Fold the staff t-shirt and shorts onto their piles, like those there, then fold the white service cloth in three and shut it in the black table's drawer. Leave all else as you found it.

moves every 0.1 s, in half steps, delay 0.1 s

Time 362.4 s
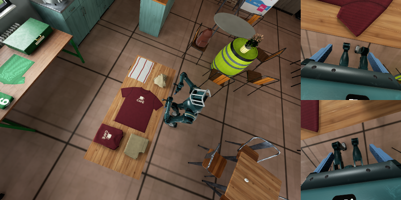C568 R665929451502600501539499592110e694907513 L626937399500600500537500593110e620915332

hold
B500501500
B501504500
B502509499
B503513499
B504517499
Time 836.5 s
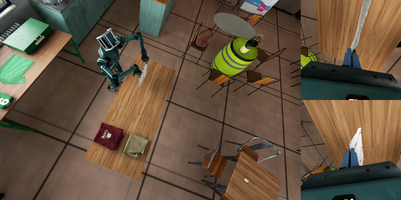C568 R522899487531595490412532535003e441852451 L545900549531595489411532533003e509848629

B450531500
B446534500
B444535500
B444536499
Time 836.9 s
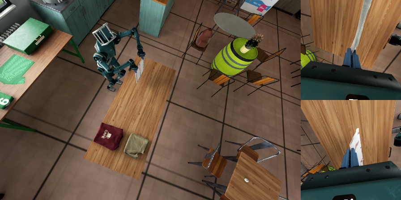C568 R506899507531595490412532535003e427852471 L530900569531595489411533533003e494848649

B445535499
B447533500
B451530500
B457527500
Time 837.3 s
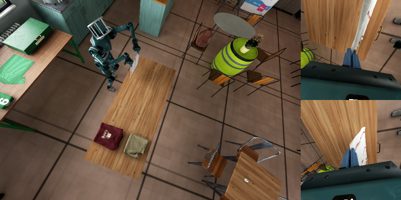C568 R489899530531595490412533535003e409852493 L513900592531594489411533533003e477848672

B464523500
B472518500
B481512500
B490506500
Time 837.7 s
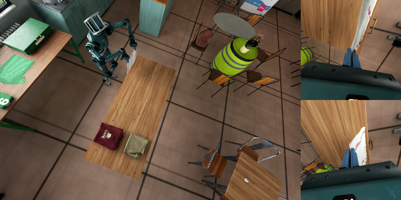C568 R477899545531594490412533535003e398852509 L501899608531594488412533533003e465848687

hold
hold
hold
hold
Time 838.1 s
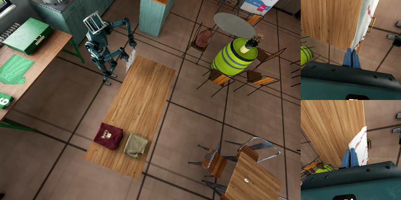C568 R476899547531595490412533535003e396852511 L499900610531594489411533533003e463848689

hold
R500500500 L500500500
hold
hold
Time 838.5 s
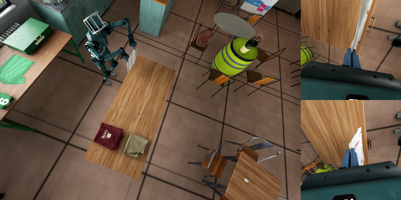C568 R476899547531595490412533535003e396852511 L499900610531594489411533533003e463848689

hold
hold
hold
hold
